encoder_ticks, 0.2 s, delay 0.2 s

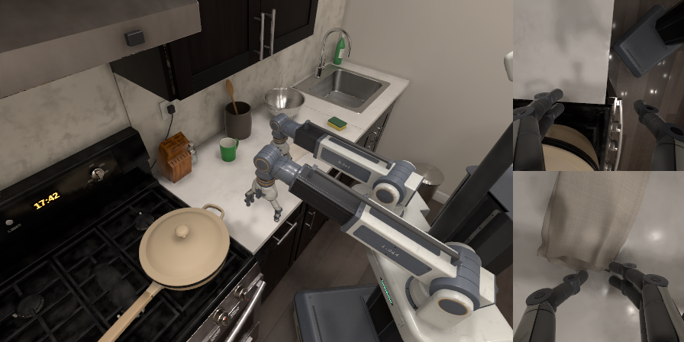R joints 48 91 83 -4 -94 164, 371 -544 24, -8 -1 -100, -85 52 6, 29, tips 0 -23 145, 12 23 147, -12 22 147. L joints -37 104 160 0 -103 -7, 502 -175 156, 1 -2 -100, -71 70 -2, 100, tips 0 59 145, 12 -58 147, -12 -58 147. Torso joints 665. Camera 610 447 952, -9 -71 -69, -99 11 2
2588,3082,83,2005,983,3911,29,0,-23,145,12,23,147,-12,22,147,1625,3231,160,2052,879,1963,100,0,59,145,12,-58,147,-12,-58,147,665

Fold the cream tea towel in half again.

2587,3075,83,2001,990,3912,29,0,-24,145,12,22,147,-12,23,147,1625,3231,160,2052,879,1963,101,0,59,145,12,-58,147,-12,-59,147,665
